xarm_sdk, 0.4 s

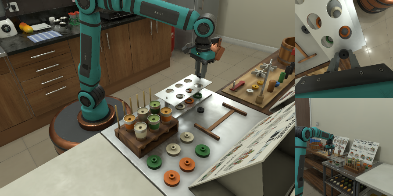R 732 110 99, 0 0 -100, -87 50 0, 29. Camera 997 -751 570, -46 69 -56, 85 52 -5
arm.set_servo_cartesian([731.8, 110.0, 98.8, 179.8, -0.2, -119.9])
arm.set_gripper_position(224)

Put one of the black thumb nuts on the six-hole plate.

arm.set_servo_cartesian([731.3, 109.5, 94.9, 180.1, 0.1, -159.2])
arm.set_gripper_position(12)
